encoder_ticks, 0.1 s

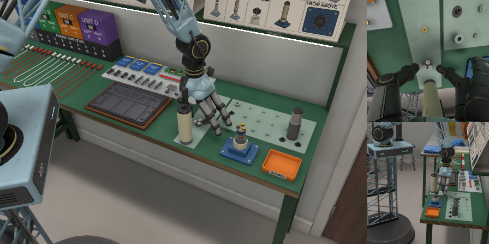R joints -35 44 -9 113 10 24 69, 597 270 43, 2 -3 -100, 65 -76 4, 41, tips 0 -33 176, 30 108 170, 0 31 178, -30 107 170. Torso joints 606. Base. Camera 435 -570 773, 10 74 -66, 98 -18 -6
1653,2545,1949,3333,2159,2319,2835,41,0,-33,176,30,108,170,0,31,178,-30,107,170,606,0,0,2048

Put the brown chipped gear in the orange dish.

1660,2491,1942,3337,2140,2367,2809,43,0,-34,176,30,122,159,0,32,178,-30,123,159,606,0,0,2048
